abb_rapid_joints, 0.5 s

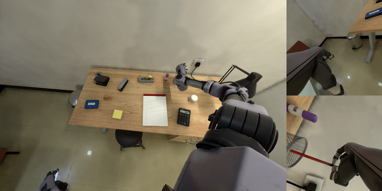R joints -23 54 81 135 59 -133, 284 -779 203, -19 -95 -23, 96 -23 18, 0, tips 15 37 108, 21 53 109, 5 45 64, -12 42 57, -28 39 53. L joints 5 12 87 13 -55 -1, 512 354 112, 0 0 -100, -100 0 0, 96, tips 15 12 123, 26 -105 124, 5 -106 125, -16 -106 122, -40 -102 103. Torso joints 565. Base. Head -54 63. Camera 197 -51 928, 27 -37 -89, -81 -58 0
T_ROB_R: MoveAbsJ [-23.0,53.8,81.2,134.7,58.6,-133.5], vmax, fine, tool0;
T_ROB_R: g_MoveTo 0.0;
T_ROB_R: Set_thumb [15.3,36.7,108.0];
T_ROB_R: Set_index [21.4,53.0,109.3];
T_ROB_R: Set_middle [5.0,44.6,64.3];
T_ROB_R: Set_ring [-11.6,41.8,57.4];
T_ROB_R: Set_little [-27.5,39.4,52.5];
T_ROB_L: MoveAbsJ [4.9,12.4,87.2,12.7,-55.1,-0.7], vmax, fine, tool0;
T_ROB_L: g_MoveTo 96.0;
T_ROB_L: Set_thumb [15.0,12.0,123.1];
T_ROB_L: Set_index [25.9,-105.4,124.4];
T_ROB_L: Set_middle [5.0,-106.2,125.3];
T_ROB_L: Set_ring [-16.1,-106.3,121.7];
T_ROB_L: Set_little [-39.7,-102.0,103.2];
Set_torso [565.1];
Set_base [0.0,0.0,0.0];
Set_head [-54.3,63.0];

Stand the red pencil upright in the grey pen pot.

T_ROB_R: MoveAbsJ [-18.9,48.9,74.8,128.7,53.7,-131.1], vmax, fine, tool0;
T_ROB_R: Set_thumb [16.0,39.1,106.5];
T_ROB_R: Set_index [21.4,48.2,106.4];
T_ROB_R: Set_middle [5.0,44.6,64.2];
T_ROB_R: Set_ring [-11.5,41.4,57.7];
T_ROB_R: Set_little [-27.3,39.2,52.7];
T_ROB_L: MoveAbsJ [4.9,12.4,87.2,12.8,-55.1,-0.7], vmax, fine, tool0;
Set_base [0.0,0.1,0.0];
Set_head [-54.2,63.0];
